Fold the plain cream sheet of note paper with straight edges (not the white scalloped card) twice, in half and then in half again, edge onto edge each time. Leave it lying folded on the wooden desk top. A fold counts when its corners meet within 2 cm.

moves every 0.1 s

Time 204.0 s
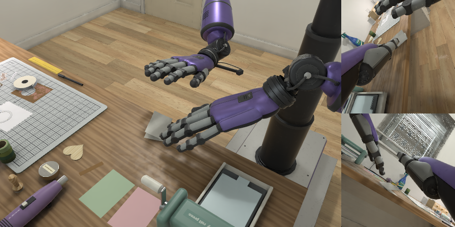C542 R506668450453561436461421453051t598682630i547751669m507768679r470753670l430715649e558589618 L541670400492599486599506488051t597318630i547250671m508232679r469246670l431288653e692599356

R496504499496499505500 L497501522499494500500
R496503499496499505500 L497501521499494500500
R497503499495499504500 L497502521500495499500
R497503499495499504500 L497502519500495499500
R497504498496499504500 L497501519500495500500
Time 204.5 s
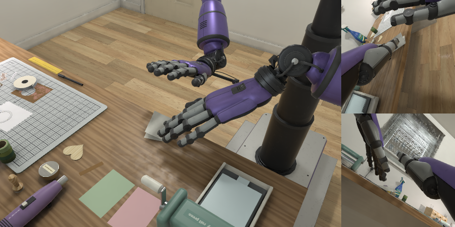C542 R504669449449549429470413462051t598682630i547751669m507768679r470753670l430715649e551593613 L539671410495599486600505501051t597318630i547250671m508232679r469246670l431288653e687605367

R497503498497500504500e496512484 L498501518499495500500
R498502499497500504500 L498501517499496500500
R498502500497500504500 L498501515500496499500
R498502499497500503500 L499501513500497499500
R498502499497500502500 L499500510500497500500
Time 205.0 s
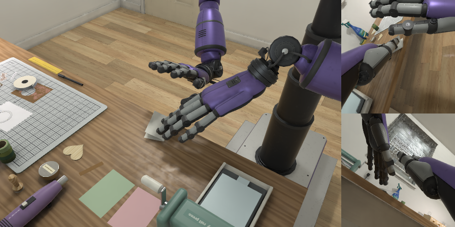C542 R503670448446538425478407469051t598682630i547751669m507768679r470753670l430715649e549598607 L538671418497599486599504510051t597318630i547250671m508232679r469246670l431288653e683610377

R499501500499500501500
R500499500
hold
hold
hold
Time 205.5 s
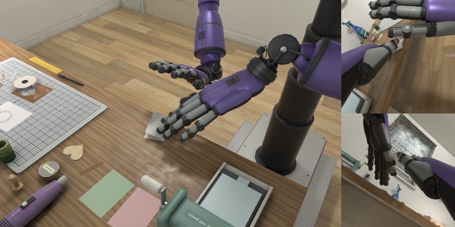C542 R503670447446537424479407470051t598682630i547751669m507768679r470753670l430715649e548598606 L538671419497599486599505512051t597318630i547250671m508232679r469246670l431288653e683610379

hold
hold
hold
Rt501499500i499499501
Rt521483510i495491511m500478519r500494507
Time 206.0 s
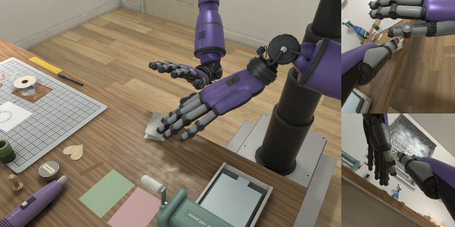C542 R503670448446537424479407470051t597682630i547750669m507768679r470753670l430715649e548598606 L538671419497599486599505511051t597318630i547250671m508232679r469246670l431288653e683610379

Rt539437540i487466532m499407542r502442537l502478518
Rt518387570i483448540m501334504r508357524l514410532
R501502501501500501500t460346579i486450532m504343432r512333452l529364489
Rt407355551m504412418r510387414l527387439 L498493509499502501500t506501499
Ri498482507r505465427l529453428
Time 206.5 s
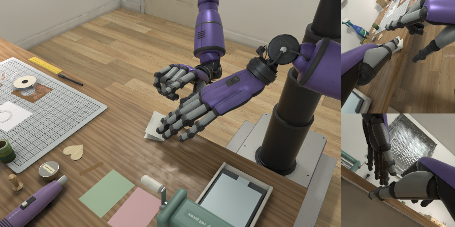C542 R503670448446538424478407470087t578522720i527691714m510578646r482572645l455574644e548598606 L538671420497599487599504512051t597318630i547250672m508232679r469247670l431288653e683610379

Rt452464498m501496488l510494465
Rt483485496m500500492l501500489 Lt498499500
R500499500t490493498r500500497l501500497 Lt496499500
Rr500501498l500500497
Rl500500498 Lt502501500
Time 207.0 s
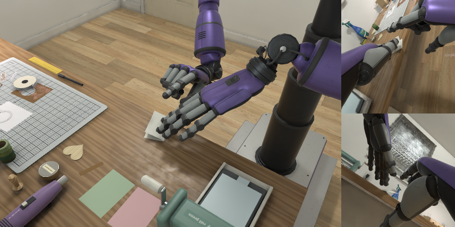C542 R503670448446537424479407470122t527481716i527682717m510577630r483570616l463568606e548598606 L538671420497599486599505511050t595317630i547250672m508232679r469247670l431288653e683610379

Lt502501500
hold
hold
hold
hold
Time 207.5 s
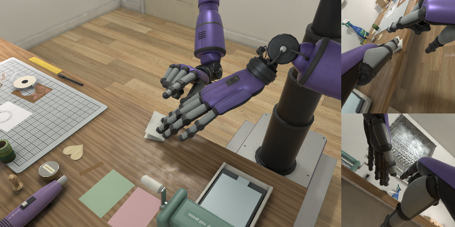C542 R503670448446537424479407470122t527481716i527682717m510577630r483570616l463568605e548598606 L538671420497599486599505511051t597318630i547250672m508232679r469247670l431288653e683610379

hold
hold
hold
hold
hold
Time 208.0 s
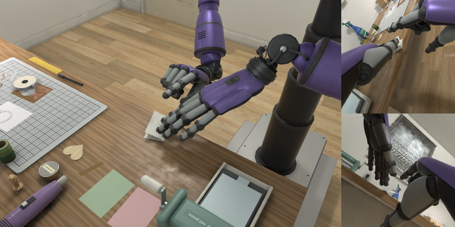C542 R503670448446537424479407470122t527481716i527682717m510577630r483570616l463568605e548598606 L538671420497599486599505511051t597318630i547250672m508232679r469247670l431288653e683610379

hold
hold
hold
hold
hold
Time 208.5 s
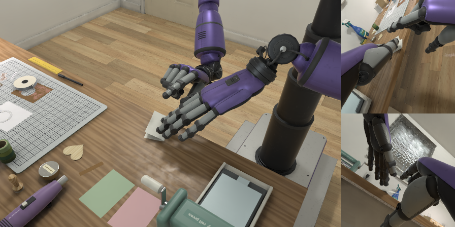C542 R503670448446537424479407470122t527481716i527682717m510577630r483570616l463568605e548598606 L538671420497599486599505511051t597318630i547250672m508232679r469247670l431288653e683610379

hold
hold
hold
hold
hold
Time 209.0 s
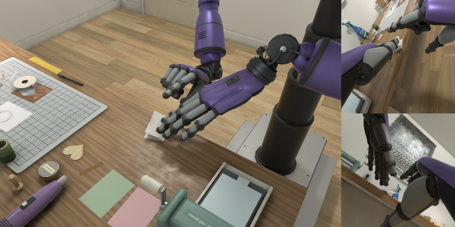C542 R503670448446537424479407470122t527481716i527682717m510577630r483570616l463568605e548598606 L538671420497599486599505511051t597318630i547250672m508232679r469247670l431288653e683610379

hold
hold
hold
hold
hold
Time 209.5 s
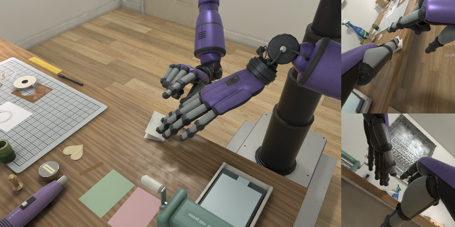C542 R503670448446537424479407470122t527481716i527682717m510577630r483570616l463568605e548598606 L538671420497599486599505511051t597318630i547250672m508232679r469247670l431288653e683610379

hold
hold
hold
hold
hold
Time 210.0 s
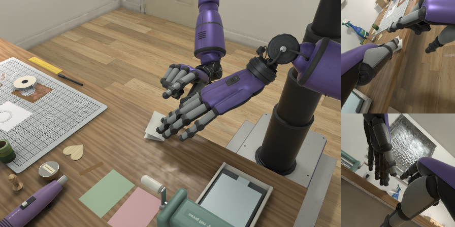C542 R503670448446537424479407470122t527481716i527682717m510577630r483570616l463568605e548598606 L538671420497599486599505511051t597318630i547250672m508232679r469247670l431288653e683610379

hold
hold
hold
hold
hold
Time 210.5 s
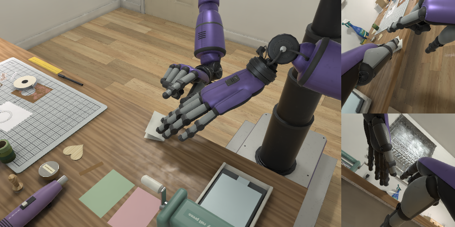C542 R503670448446537424479407470122t527481716i527682717m510577630r483570616l463568605e548598606 L538671420497599486599505511051t597318630i547250672m508232679r469247670l431288653e683610379

hold
hold
hold
hold
hold
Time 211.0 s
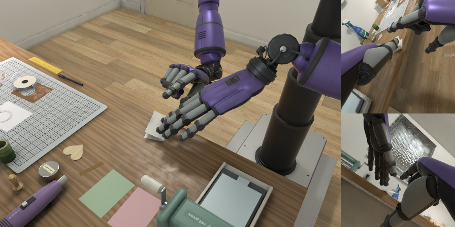C542 R503670448446537424479407470122t527481716i527682717m510577630r483570616l463568605e548598606 L538671420497599486599505511051t597318630i547250672m508232679r469247670l431288653e683610379

hold
hold
hold
hold
hold
hold
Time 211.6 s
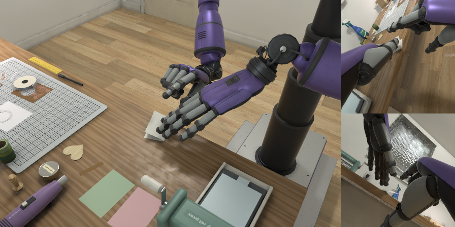C542 R503670448446537424479407470122t527481716i527682717m510577630r483570616l463568605e548598606 L538671420497599486599505511051t597318630i547250672m508232679r469247670l431288653e683610379

hold
hold
hold
hold
hold
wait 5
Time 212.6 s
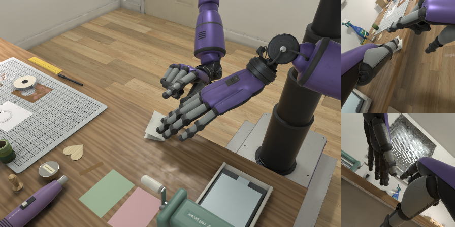C542 R503670448446537424479407470122t527481716i527682717m510577630r483570616l463568605e548598606 L538671420497599486599505511051t597318630i547250672m508232679r469247670l431288653e683610379

hold
hold
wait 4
L502500501
L503502502500499499500
L504503503499498498500
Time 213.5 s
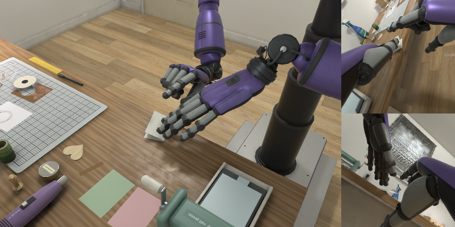C542 R503670448446537424479407470122t527481716i527682717m510577630r483570616l463568605e548598606 L539672420498599486599504512051t597318630i547250672m508232679r469247670l431288653e683610379

L503503503499498498500e492498499
L503503502
L503504501499499499500
L502505501
L501505501
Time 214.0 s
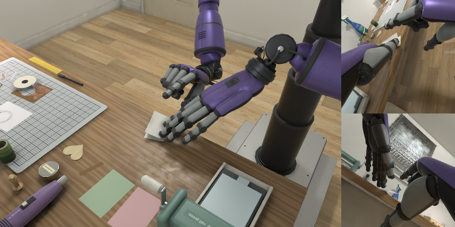C542 R503670448446537424479407470122t527481716i527682717m510577630r483570616l463568605e548598606 L540674420500599485599502514051t597318630i547250672m508232679r469247670l431288653e682611381

L500505500
L501504500
L500504500
L500503500
hold
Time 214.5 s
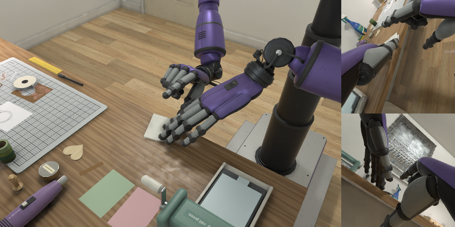C542 R503670448446537424479407470122t527481716i527682717m510577630r483570616l463568605e548598606 L540677420501599485599502514051t597318630i547250671m508232679r469247670l431288653e682611381

hold
hold
L501500501
hold
hold
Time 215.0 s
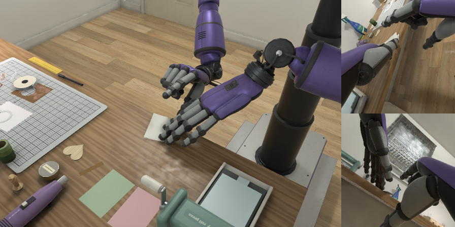C542 R503670448446537424479407470122t527481716i527682717m510577630r483570616l463568605e548598606 L540677420500599485599502514051t597318630i547250671m508232679r469247670l431288653e683611381

hold
hold
L500501501
L500504501
L501506501
L502507501i500497496
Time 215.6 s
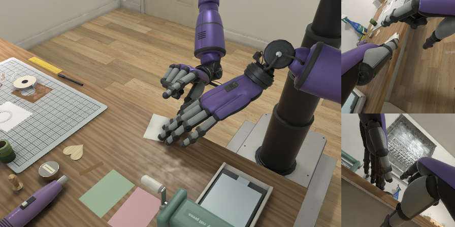C542 R503670448446537424479407470122t527481716i527682717m510577630r483570616l463568605e548598606 L539678420499599484599503514052t597318630i547249671m507230677r469247670l431288653e683612381

L502507501i500497495
L502507500i501497494m501502502
L501506500i501497494
L502507500i501497494m501503502
L502507501501500496500i501497493m501503503
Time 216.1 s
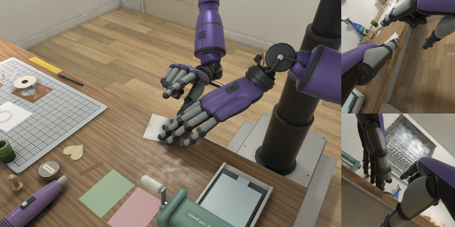C542 R503670448446537424479407470122t527481716i527682717m510577630r483570616l463568605e548598606 L539680420497599484599506514053t597318630i546249670m507230676r469247670l431288653e685612382

L502508501i501495490
L502507501i501495490m502504505
L502507501i500502503m502506507
L502508500i500504506m502507508
L502508500i500504507
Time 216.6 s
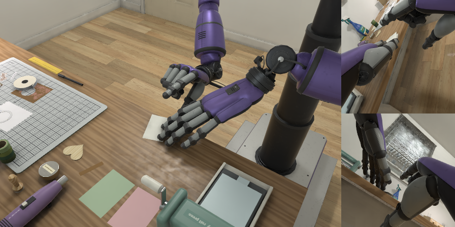C542 R503670448446537424479407470122t527481716i527682717m510577630r483570616l463568605e548598606 L539681420495599484599507514054t597318630i547247665m507228674r469247670l431288653e686612382

L502508500i500502504m502507509
L502509500i500502504m502508509
Li499503504m503509510
L503508500m503509511
Li499504504m503509511
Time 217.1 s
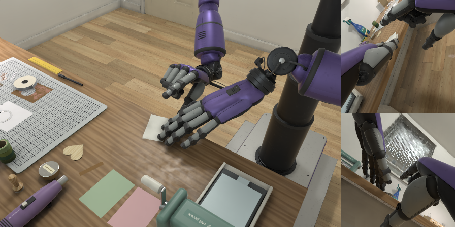C542 R503670448446537424479407470122t527481716i527682717m510577630r483570616l463568605e548598606 L539681420494599484599509514054t597318630i547247668m507229675r469247670l431288653e687613382

Lm503510511
Lm503510511
Li500503504
Lm504510512
Lm504511512
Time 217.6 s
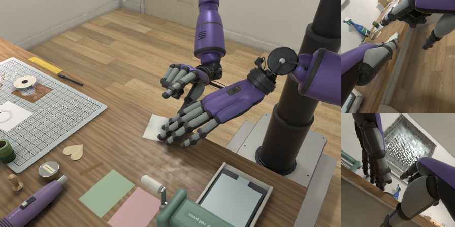C542 R503670448446537424479407470122t527481716i527682717m510577630r483570616l463568605e548598606 L539681420493599484599509514053t597318630i547249669m507230677r469247670l431288653e687613382

hold
Lm504510510
Lm504511511
hold
hold
Lm503511512
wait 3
Li499503502
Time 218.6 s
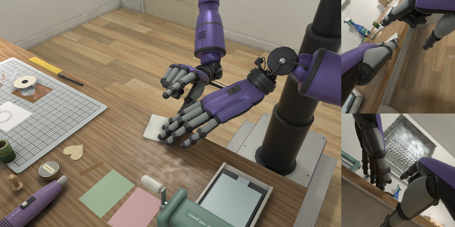C542 R503670448446537424479407470122t527481716i527682717m510577630r483570616l463568605e548598606 L538681420493598484599509514052t597318630i547249670m507231678r469247670l431288653e687613383

Lm504511512
Li499502502m504511513
hold
hold
Li500501501m503512512
hold
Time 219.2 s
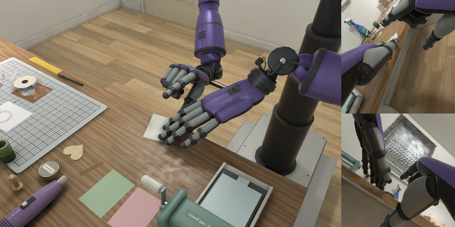C542 R503670448446537424479407470122t527481716i527682717m510577630r483570616l463568605e548598606 L539681420493598484598510514051t597318630i546250671m508231679r469247670l431288653e688613383

Lm503511511
Li501500500
hold
hold
hold
Li499500500m503512512
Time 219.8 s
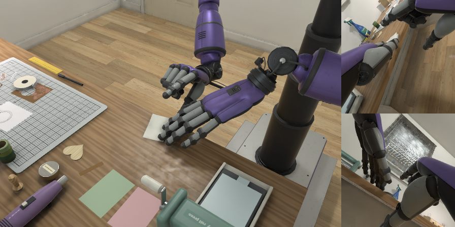C542 R503670448446537424479407470122t527481716i527682717m510577630r483570616l463568605e548598606 L539681420493598484599509514052t597318630i547250670m508231678r469247670l431288653e688613383

hold
hold
hold
Li500499500
hold
hold
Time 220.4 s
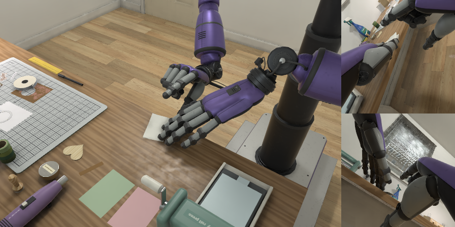C542 R503670448446537424479407470122t527481716i527682717m510577630r483570616l463568605e548598606 L538681420493598484599509514052t597318630i547248669m508231677r469247670l431288653e687613383

Lm503513513
Li500501500
Lm503513514
hold
hold
Lm503513514
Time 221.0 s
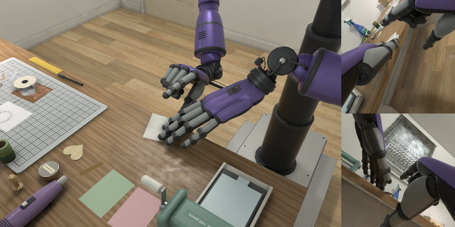C542 R503670448446537424479407470122t527481716i527682717m510577630r483570616l463568605e548598606 L539681420493598484599509514052t597318630i547249669m508231678r469247670l431288653e687613383

hold
hold
hold
Lm503514514
hold
Lm503514515
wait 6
Lm502514514
hold
hold
hold
hold
hold
L504509500501501491500
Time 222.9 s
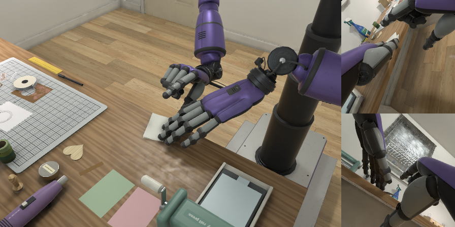C542 R503670448446537424479407470122t527481716i527682717m510577630r483570616l463568605e548598606 L538681420493598484599510514051t597318630i547249669m507232679r469247670l431288653e687613383

L504507499501502491500
L504507497501503491500m504513513
L504507497502503491500
L504507497502504492500
L504507497501505492500
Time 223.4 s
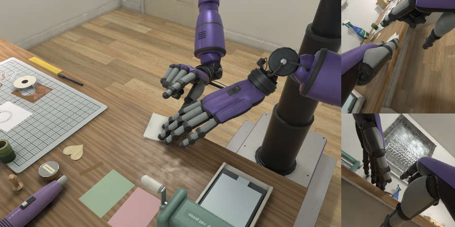C542 R503670448446537424479407470122t527481716i527682717m510577630r483570616l463568605e548598606 L538680419493598484599509510051t597318630i547249669m506234680r469247670l431288653e687612380

L504507497501505492500m505510511
L504507497501505492500
L503506497501506492500m506509510
L503506497501507492500
L502506496501507492500m507508508
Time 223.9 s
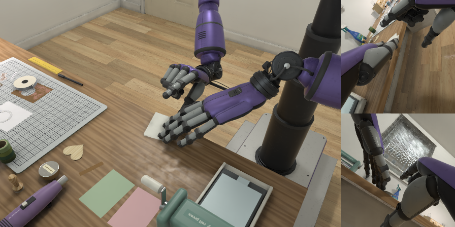C542 R503670448446537424479407470122t527481716i527682717m510577630r483570616l463568605e548598606 L539680416492598484600508501050t597318630i547249669m506234681r469247670l431288653e688609374

L502506496501506492500
L502506496501506492500m507507507
L502506497500507493500
L502505497500507493500m506506506
L502505497500507493500
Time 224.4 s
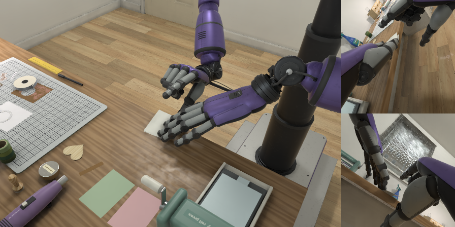C542 R503670448446537424479407470122t527481716i527682717m510577630r483570616l463568605e548598606 L538680413491598484599508491050t597318630i547249669m509234681r469247670l431288653e688606368

L501505497500506493500m505505505
L501505497500506493500m504505505
L501505496500506493500m504505505
L500505496500505494500m503505506
L501505498500505494500m503505505
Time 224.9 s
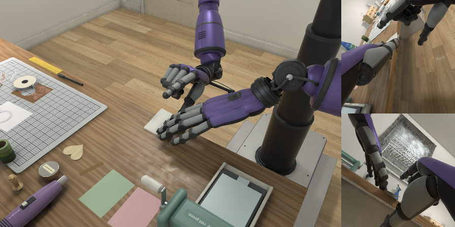C542 R503670448446537424479407470122t527481716i527682717m510577630r483570616l463568605e548598606 L538679411491598485598507482051t597318630i547249669m509233679r469247670l431288653e687603363

L501504498500505494500m503505505
L500504498500504494500m503505506
L501505499500503495500
L501505500499503495500m502505506
hold
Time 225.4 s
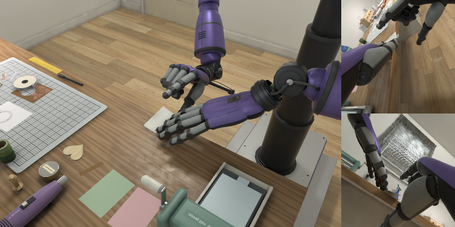C542 R503670448446537424479407470122t527481716i527682717m510577630r483570616l463568605e548598606 L537679410490598485597506476052t597318630i547249669m509231678r469247670l431288653e686600360

L502504501m502505506
hold
hold
Lm502505505
Lm501504505
Lm501505505
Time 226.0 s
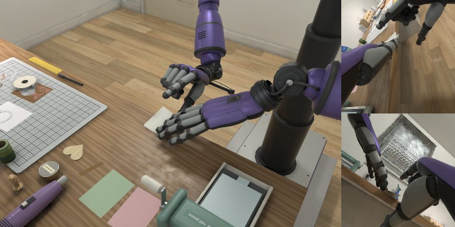C542 R503670448446537424479407470122t527481716i527682717m510577630r483570616l463568605e548598606 L537679410490598486597506476052t597318630i547249669m508231678r469247670l431288653e686600359

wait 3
L502504501
Lm502506506
hold
hold
Lm502506507
hold
hold
Lm501506507
hold
Lm501506508
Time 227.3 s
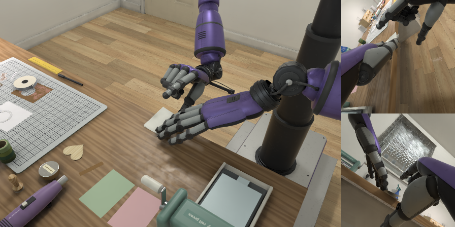C542 R503670448446537424479407470122t527481716i527682717m510577630r483570616l463568605e548598606 L537679410490598485597506476052t597318630i547249669m508231678r469247670l431288653e686600359

hold
hold
Lm502504504
Lm502504504
Lm502506506
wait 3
Lm502506506
hold
hold
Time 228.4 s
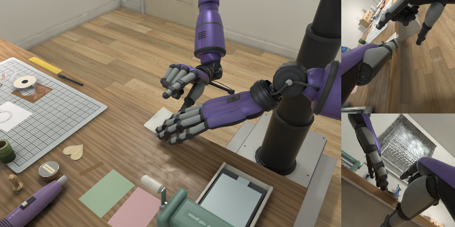C542 R503670448446537424479407470122t527481716i527682717m510577630r483570616l463568605e548598606 L537679410490598485597506476052t597318630i547249669m507231678r469247670l431288653e686600359

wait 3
Rt500504501i500497501 Lm502507507
R499499499499501500500t500512501i499484502
R498499497499501499500t500515501i499481502 Lm502507508
R498499496499501498500i500485501
R499499496499502498500i500489500 Lm502508509
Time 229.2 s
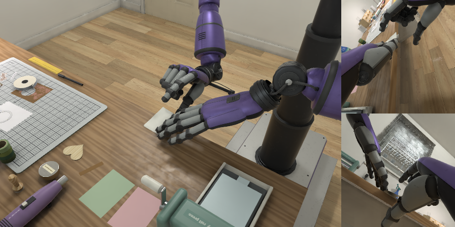C542 R502670446446537425477407471098t526495717i526663720m510577630r483570616l463568605e549599605 L537679410490598485597506476051t597318630i547249669m508232678r469247670l431288653e686600359

R499498495498502498500i500489500 Lm502507508
R498498494498502498500t500499498i500489500e507509488
R497498494498502498500t500502498i500489500
R498499495498502498500t500510500i500489500
R499499495498502498500t500511500i500489500
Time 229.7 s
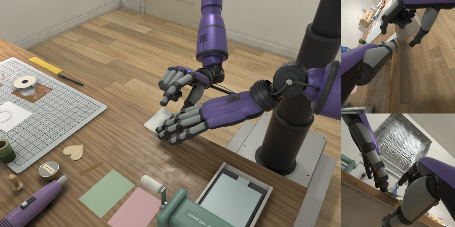C542 R501669443444536425473407476082t527502718i526645720m510577630r483570616l463568605e552602602 L537679410490598485597506476051t597318630i547249669m508232678r469247670l431288653e686600359

R499498495499502499500t500511500i500488500
R498498496499502499500t500511500i500488500
R498498497499502499500t500511500i500488500 Lm502506507
R499499499499501499500t500511500i500487500
Rt500511500i500487500
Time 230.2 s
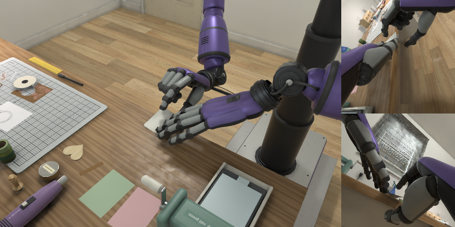C542 R500669441443536426470407479055t527520718i527627720m510576630r483570616l463568605e554603599 L537679410490598485597506476051t597318630i547249669m508232679r469247670l431288653e686600359

Rt500511500i500487500
Rt499511500i499494500
Rt499511500i499494500
Rt500512500
Rt501514500
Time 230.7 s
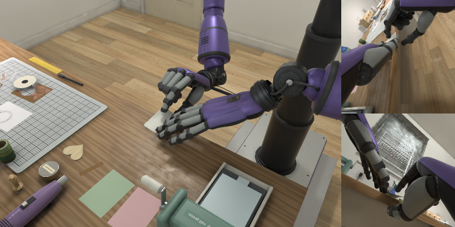C542 R500669441443536426470407479032t526537718i527614720m511576630r483570616l463568605e554603599 L537679410490598485597506476051t597318630i547249669m508232679r469247670l431288653e686600359

Rt501504499i500498499
Rt500505499i500491498m500500498r500500498l501500498
Rt499505500i500493500m501500500r499500500l501500500
Rt500504500i500496500m500500501
Rt500504500i500497500r500500501
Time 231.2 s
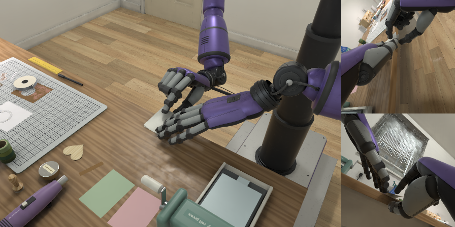C542 R500669441443536426470407479017t526548718i527607720m511576630r482570615l463568604e554603599 L537679410490598485597506476051t597318630i547249669m508232679r469247670l431288653e686600359

Rt500504500i501495500
hold
Rt500504500i500496500
Rt500505500i500495500
Ri500495500 Lm502506506
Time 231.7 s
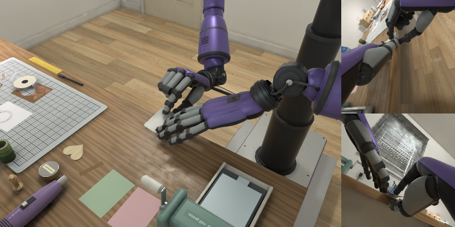C542 R500669441443536426470407479008t527554717i528600720m511576630r483570616l463568605e554603599 L537679410490598485597506476051t597318630i547249669m508232679r469247670l431288653e686600359

Rt500504500i501495500
Rt500504500i501495500
Rt500504500i501495500
Rt499505500i500495500
Rt499505500i500495499
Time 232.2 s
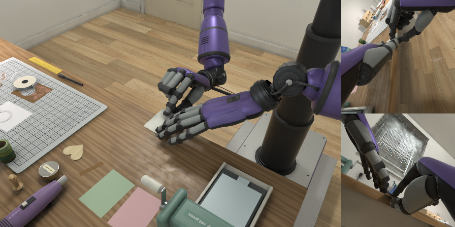C542 R500669441443536426470407479000t527560717i529593720m511576630r483570616l463568605e554603599 L537679410490598485597506476052t597318630i547249669m508232678r469247670l431288653e686600359

Rt500505500i501495499 Lm502506507
Rt500505500
Rt500505500
Rt500506500
Rt500507499i500497499
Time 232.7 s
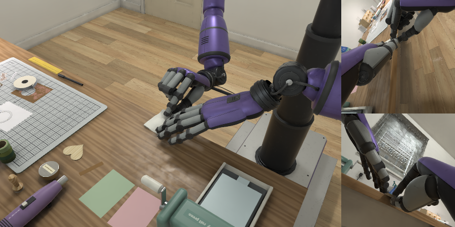C542 R500669441443536426470407479000t526565718i529591720m511576630r483570616l463568605e554603599 L537679410490598485597506476052t597318630i547249669m508232678r469247670l431288653e686600359

Rt501507498i501494498m500500499r500500499l500500499
Rt501511496i501488496m500499494r500500495l501500496
Rt502516495i503483495l501501495 Lm502506507
Rm500500494r500500495l502501495
Rm501500494r500500495l501501496
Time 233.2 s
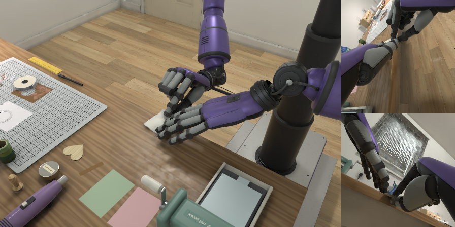C542 R500669441443536426470407479000t526565718i530590720m511576624r483570611l463569600e554603599 L537679410490598485597506476052t597318630i547249669m508232678r469247670l431288653e686600359

Ri502485495m501500494r500501495l501501496
Rm500500495r499501495l500501496
Rm500500495r499501495l500501496
R501500499i502485495m500500495r499501495l500501496
Rm500501495r500501495l500501496
